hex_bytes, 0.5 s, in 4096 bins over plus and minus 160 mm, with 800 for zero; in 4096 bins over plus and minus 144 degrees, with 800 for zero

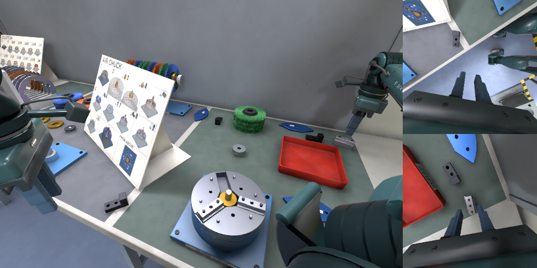R 501 334 518, -2 100 1, 63 0 78, 34. L -248 256 188, 0 100 0, 37 0 -93, 22. Base. Head -37 34. Camera 406, 0 57 82, 100 0 0

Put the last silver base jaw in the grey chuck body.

7EE81A9328017F67FAB12800800800800800800CD0800800800800800
